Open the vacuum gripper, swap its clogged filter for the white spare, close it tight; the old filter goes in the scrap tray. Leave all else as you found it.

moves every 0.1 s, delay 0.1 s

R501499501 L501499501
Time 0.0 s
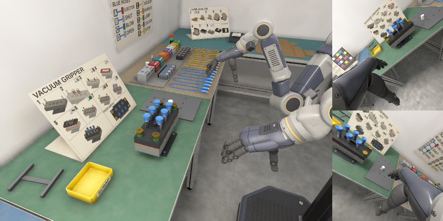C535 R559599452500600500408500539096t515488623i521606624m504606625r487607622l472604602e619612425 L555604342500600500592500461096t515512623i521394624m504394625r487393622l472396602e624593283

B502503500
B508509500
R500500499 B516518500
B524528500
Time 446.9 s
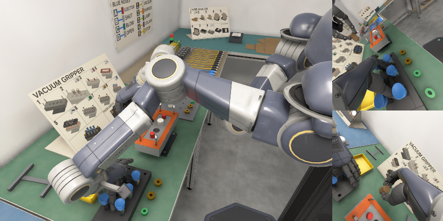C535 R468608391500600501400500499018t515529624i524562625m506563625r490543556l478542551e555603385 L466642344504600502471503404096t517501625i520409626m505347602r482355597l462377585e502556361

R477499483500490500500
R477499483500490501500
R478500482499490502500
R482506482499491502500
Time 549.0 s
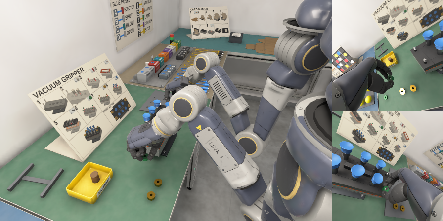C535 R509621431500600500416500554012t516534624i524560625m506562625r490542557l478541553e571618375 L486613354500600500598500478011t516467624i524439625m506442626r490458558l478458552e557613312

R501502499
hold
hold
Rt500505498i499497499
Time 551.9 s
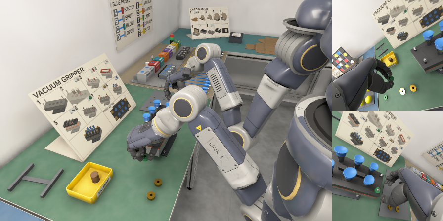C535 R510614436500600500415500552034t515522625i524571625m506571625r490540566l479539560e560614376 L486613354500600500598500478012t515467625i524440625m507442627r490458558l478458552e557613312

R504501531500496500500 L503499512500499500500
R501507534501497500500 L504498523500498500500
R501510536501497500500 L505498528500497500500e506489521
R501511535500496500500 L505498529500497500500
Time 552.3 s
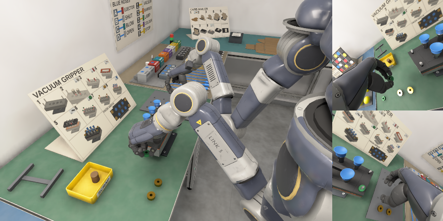C535 R511615450500600500412500547034t515522625i524571625m506571625r490540566l479539560e551611384 L486612359500600500598500479011t516467625i524439625m506442626r490458558l478458552e558611316

R501511535501496501500 L505497528500497500500
R500511535501497501500 L505498527501497500500
R500510534501497500500 L506500524501497501500
R501510534501497500500e491486524 L506502521t499492498m500505498
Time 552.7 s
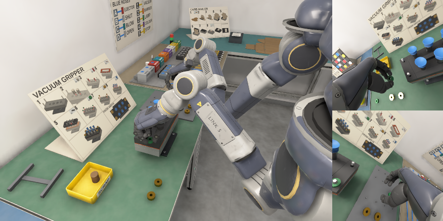C535 R511620467500600500409500541034t515522625i524571625m506571625r490540566l479539560e547606394 L488612373500600500599500484011t516467625i524439625m506442626r490458558l478458552e560606324

R501510535501497500500 L506503520500498500500
R500511534501497500500 L505503518
R500515526500497500500 L504503512501499500500
R500519517500497501500 L503504505
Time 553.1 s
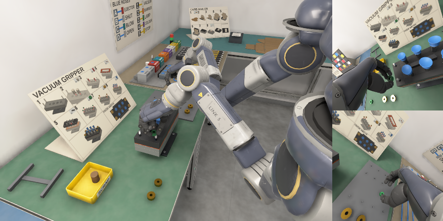C535 R511626483501600500407501537034t515522625i524571625m506571625r490540566l479539560e544600406 L491613382500600499599500487011t516467625i524440625m506442626r490458558l478458552e560603328

R500520512501498501500 L502504501
R500520511501498500500 L502504500
R499517507501499500500 L501503500
R500514501
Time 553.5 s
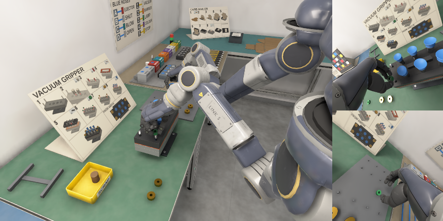C535 R511635490500600499405500533034t515522625i524571625m506571625r490540566l479539560e545599411 L491615384500600500599500488011t516467625i524440625m506442626r490458558l478458552e561603327

R501513498
R501512498 L501499498
R501507499
hold
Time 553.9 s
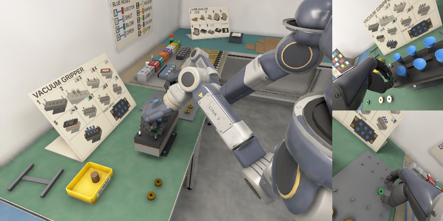C535 R510641491500600500405500533034t515522625i524571625m506571625r490540566l479539560e547600411 L491615385500600500599500488011t516467625i524440625m506442626r490458558l478458552e561603327

hold
R501502498 L500501499
R502505496 L501502499
R502506496 L501503498
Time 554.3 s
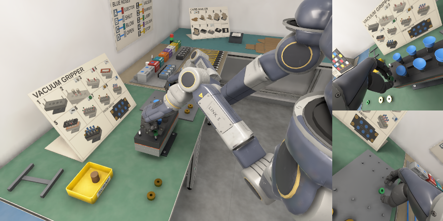C535 R511643490500600500406500533034t515522625i524571625m506571625r490540566l479539560e547600411 L491616385500600500599500487011t516467625i524440625m506442626r490458558l478458552e561603327

R502506497 L501503498
R501506497 L501503499
R500505498 L501503499
R500505499 L501503499
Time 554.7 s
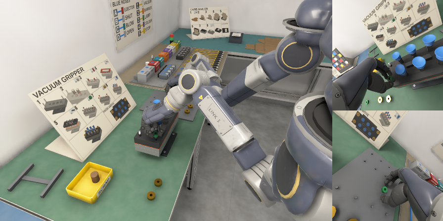C535 R511646490500600500406500533034t515522625i524571625m506571625r490540566l479539560e548602409 L492617385500600500599500488011t516467625i524440625m506442626r490458558l478458552e561604326

R501504499 L501503499
L501504499
L501505499
L500504499
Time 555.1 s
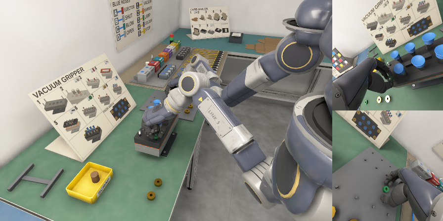C535 R511648490500600500406500533034t515522625i524571625m506571625r490540566l479539560e549602409 L492619385500600500599500488011t516467625i524440625m506442626r490458558l478458552e561605325

L500504499t498491497m500504498
L500504499e503499501
L501503499
L501502498
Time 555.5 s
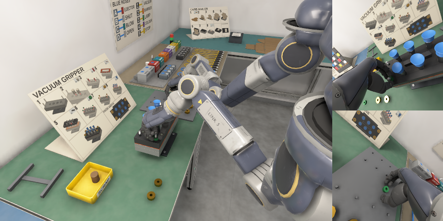C535 R511648490500600500406500533034t515522625i524571625m506571625r490540566l479539560e549602409 L492621385500600500599500487011t514467624i524440625m506442626r490458558l478458552e561605325

Lt501492498m500506498
L500499499
hold
hold
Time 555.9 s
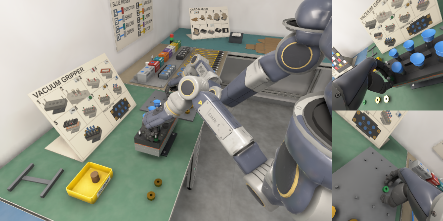C535 R511648490500600500406500533034t515522625i524571625m506571625r490540566l479539560e548602409 L492622385500600500599500488011t515467625i524440625m506442626r490458558l478458552e561605324

hold
hold
L501499498
hold
hold
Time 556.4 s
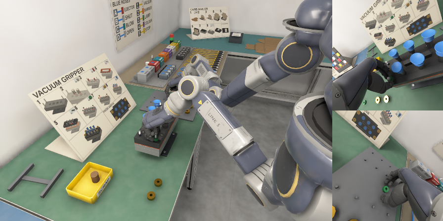C535 R511648490500600500406500533034t515522625i524571625m506571625r490540566l479539560e548602409 L492622385500600500599500488011t515467625i524440625m506442626r490458558l478458552e561605325

hold
R500500499
L500500499
hold
R501499499
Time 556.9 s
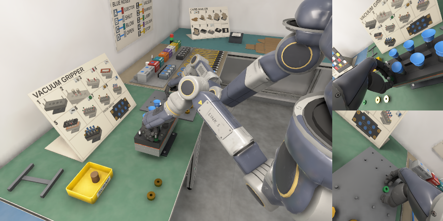C535 R511648490500600500406500533034t515522625i524571625m506571625r490540566l479539560e548602409 L492622385500600500599500487011t515467625i524440625m506442626r490458558l478458552e561605324

L501500498
hold
Rt500505500i500496500m500496500 Lt500493498i499502499m500504498
Ri500495500m500495500 Lt500498500i500501500m500501500
Rt500505500i500495500m500495500 Lt500501500i500499500m500499500
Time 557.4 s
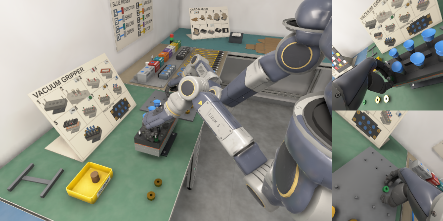C535 R511648490500600500406500533032t515523625i524570625m506570625r490540566l479539560e549602409 L492622384500600500599500488011t515467625i524440625m506442626r490458558l478458552e561605324

Rt500505500i500495500m500495500 Lt500502500i500498500m500498500
Rt499505500i500495500m500495500 Lt500503500i500497500m500497500
Rt499505500i500495500m500495500 Lt500504500i500496500m500496500
Rt500505500i500495500m500495500 Lt500508499i500491500m500488499r500500502l500501501
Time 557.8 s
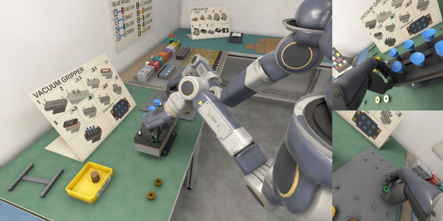C535 R511648490500600500406500533019t515530625i524563625m506563625r490540566l479539560e549602409 L492622384500600500599500488016t515470625i524437625m506440626r490458558l478458552e561605324

Rt500505500i500495500m500495500 Li500493500m500490499l501503503
Rt500501500m501500500 Lt500504500r500502506l500501503
Rt500506498i499498499m500498499r500500499l500500499 Ll500500502
Rt501510497i499497499m500497498r500500497l500500497 Lr500501505l500500502
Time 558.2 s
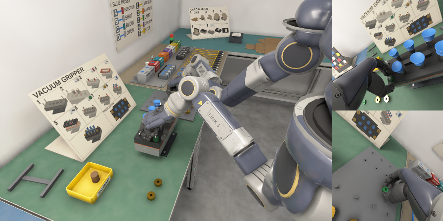C535 R511648490500600500406500533013t515531625i524559626m506560626r490540566l479539560e548602409 L492622384500600500599500488033t515477624i524429625m506429626r490459561l478461555e561605324

Rl501500497
Ri499495498m500495498r500500497 Ll500500502
Rr500500497l501501497
Rr500500497 Ll500500502
